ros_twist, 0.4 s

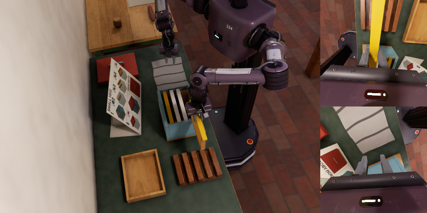R 280 -280 243, -1 0 -100, -67 74 0, 35. L 473 196 334, 0 0 -100, 90 -44 0, 22. Base. Camera 1013 791 1519, -30 -52 -80, -80 60 -9

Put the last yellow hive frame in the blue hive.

right_twist: {linear: {x: 0.001, y: 0.000, z: 0.000}, angular: {x: 0.00, y: 0.00, z: 0.00}}
right_gripper: {position: 0.035}
left_twist: {linear: {x: -0.110, y: -0.203, z: 0.003}, angular: {x: 0.00, y: 0.00, z: 0.00}}
left_gripper: {position: 0.000}
cmd_vel: {linear: {x: 0.000, y: 0.000}, angular: {z: 0.000}}
